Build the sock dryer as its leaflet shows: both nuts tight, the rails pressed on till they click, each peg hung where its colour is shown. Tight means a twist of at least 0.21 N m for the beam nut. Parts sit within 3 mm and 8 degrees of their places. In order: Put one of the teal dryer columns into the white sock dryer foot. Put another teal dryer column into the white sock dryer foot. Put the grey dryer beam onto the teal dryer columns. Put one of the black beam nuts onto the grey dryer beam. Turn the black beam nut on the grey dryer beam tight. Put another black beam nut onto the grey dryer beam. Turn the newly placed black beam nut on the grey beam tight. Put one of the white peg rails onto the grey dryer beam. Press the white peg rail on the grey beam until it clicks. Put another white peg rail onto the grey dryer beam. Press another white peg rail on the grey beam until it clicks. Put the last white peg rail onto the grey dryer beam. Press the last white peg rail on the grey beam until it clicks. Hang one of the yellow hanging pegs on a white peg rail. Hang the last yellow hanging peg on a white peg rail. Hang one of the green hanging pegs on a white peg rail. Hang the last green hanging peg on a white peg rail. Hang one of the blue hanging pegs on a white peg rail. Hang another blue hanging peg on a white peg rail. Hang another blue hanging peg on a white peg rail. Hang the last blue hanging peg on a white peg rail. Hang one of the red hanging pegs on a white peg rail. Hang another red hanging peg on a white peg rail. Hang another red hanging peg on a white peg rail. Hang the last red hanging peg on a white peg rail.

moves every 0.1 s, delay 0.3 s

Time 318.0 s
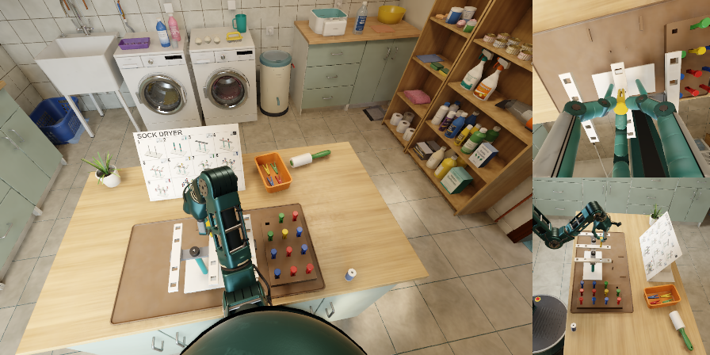C549 R462655341498600501585502447016t500484651i514508651m486508651e493640282 E505549

R500501500i477485484
R500506500i477485484
R501513501i477485484m522486485
R501522501i476485483m523486485
R501527501i476485483m523486485
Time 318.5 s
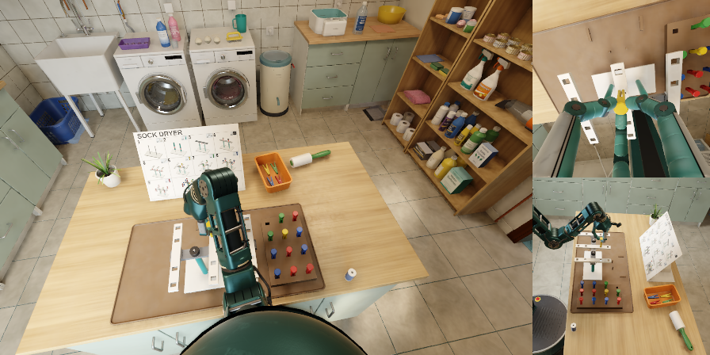C549 R462655341498600501585503447016t500484651i514508651m486508651e493640282 E505549

R500524501501500500500i476484483m523486485
R500517500t500515492i482488488m517489489
R500509500t500505498i493496497m506496497
Rt500499500i501500500m499500500
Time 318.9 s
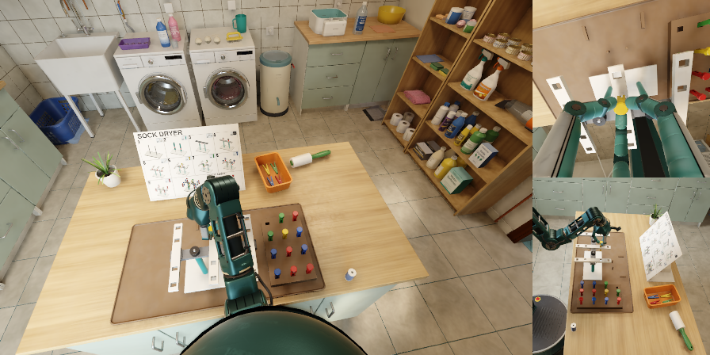C549 R463663341498600501585502447016t500484651i514508651m486508651e494642278 E505549

R500494501t500499500
R501486500t500501500
R510478503500502500500t500500499
R522476507499504500500t500497499i502501499m498501499
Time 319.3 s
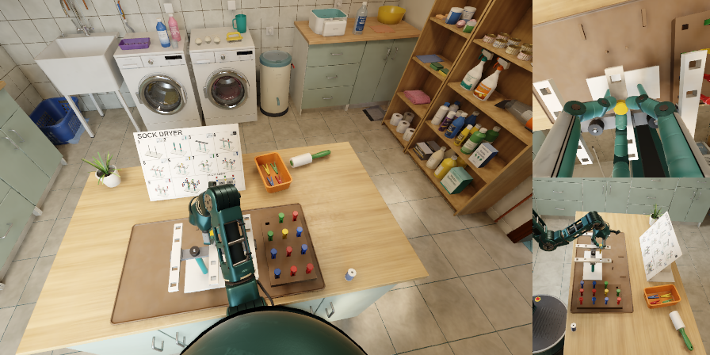C549 R463668341498600501585503447018t500483652i515508652m485509652e495643276 E505549

R540483514499505499500t500494500i505503500m495503500
R555494519499505499500
R561506522499506499500
R559515522500506499500i502501501m498501501
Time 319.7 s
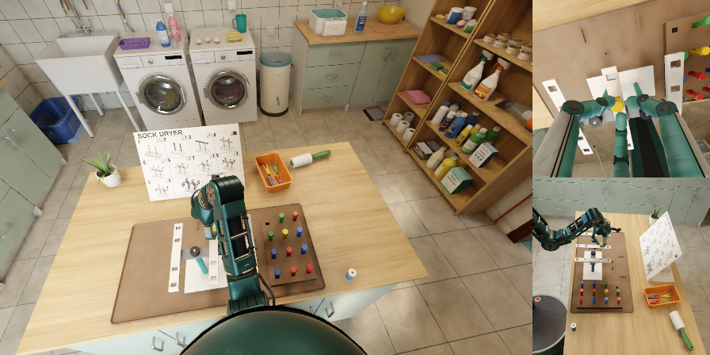C549 R469659343498600501583503444022t500480651i516509651m484509651e497641281 E505549

R554524521500505499500
R551531519500503499500
R549538515500502499500
R547542512
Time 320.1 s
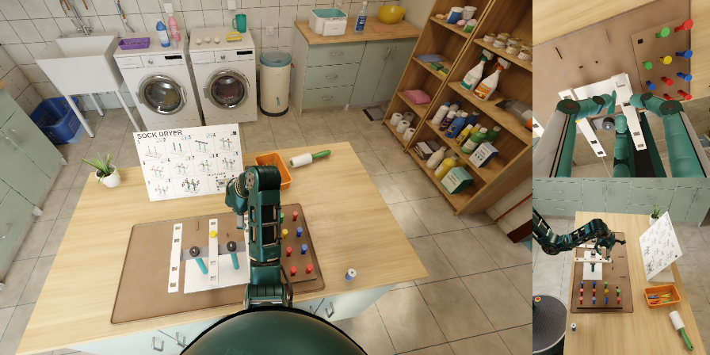C549 R493663352499600501578501437032t500476652i521512652m479512652e506639284 E505549

R541543508501501499500
R534541505501501499500
R521532502
R510522502
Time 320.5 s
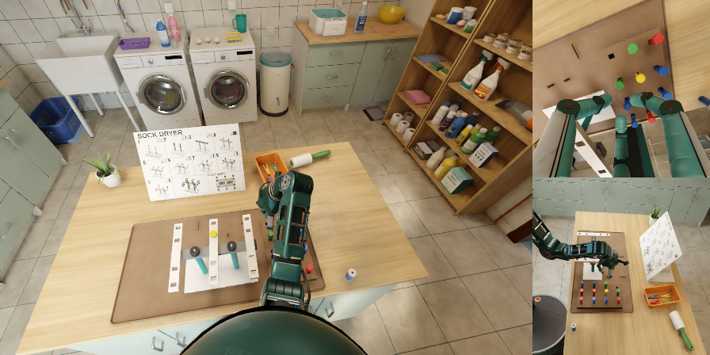C549 R512676357499600500576500435032t500475652i521512653m479512653e513639284 E505549

R502511501
hold
hold
hold
